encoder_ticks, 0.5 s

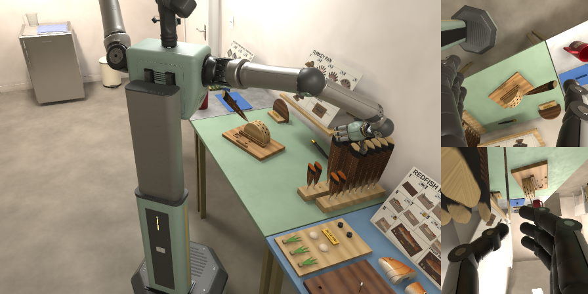R joints 60 115 -103 66 -23 81 -53, 227 -717 345, 62 55 -56, -66 75 2, 14, tips 0 -17 145, 23 15 146, 0 15 146, -23 15 146. L joints 151 30 -128 105 -76 48 -17, 479 199 564, 0 0 -100, 99 16 0, 126, tips 0 76 145, 23 -74 147, 0 -74 147, -23 -74 147. Torso joints 942. Base. Camera -1193 -636 1120, 80 26 -54, 32 -95 1
2733,3356,875,2796,1784,2973,1445,14,0,-17,145,23,15,146,0,15,146,-23,15,146,3763,2390,591,3246,1181,2593,1849,126,0,76,145,23,-74,147,0,-74,147,-23,-74,147,942,0,0,2048

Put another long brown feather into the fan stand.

2787,3326,807,2766,1796,2968,1435,14,0,-16,145,23,15,147,0,15,146,-23,16,146,3763,2391,591,3246,1181,2593,1849,126,0,76,145,23,-74,147,0,-74,147,-23,-74,147,942,0,0,2048
